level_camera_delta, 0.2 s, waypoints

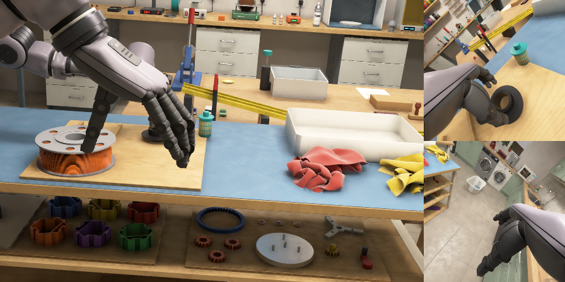R -78 236 601, 0 100 0, 100 0 -3, 96, tips 15 -12 123, 26 105 124, 5 106 125, -16 106 122, -40 102 103. L -127 486 1472, 1 100 0, -29 0 -96, 73, tips 15 -3 124, 24 -90 126, 5 -90 125, -11 -40 66, -27 -37 59. Base. Camera 557, 2 35 94, 100 -6 0

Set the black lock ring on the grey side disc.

R500500500 L500500499500500500501t500500500i500500500m500500500r500500499l500500500
